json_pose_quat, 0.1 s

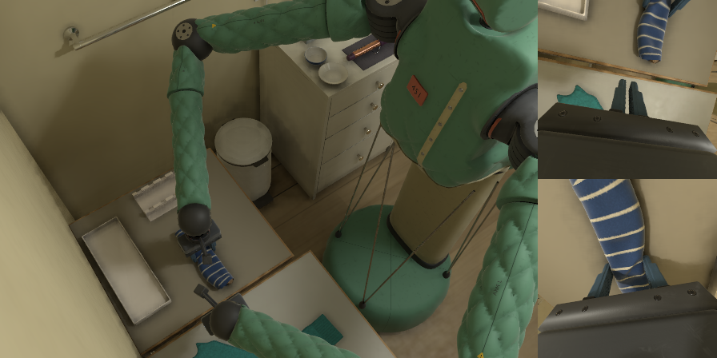R 721 -164 817, 0 0 -100, 100 0 0, 51. L 767 28 880, -9 -44 -89, -99 -1 10, 7. Base. Camera 908 455 2224, -29 -44 -85, -84 55 0
{"right": {"position": [0.721, -0.164, 0.817], "rotation": [0.000, -0.705, -0.709, -0.001], "gripper": 0.051}, "left": {"position": [0.767, 0.028, 0.880], "rotation": [0.195, 0.698, -0.678, 0.124], "gripper": 0.007}, "base": [0.000, 0.000, 0.000]}

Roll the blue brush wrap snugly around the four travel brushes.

{"right": {"position": [0.720, -0.164, 0.814], "rotation": [0.000, -0.705, -0.709, -0.002], "gripper": 0.049}, "left": {"gripper": 0.009}}
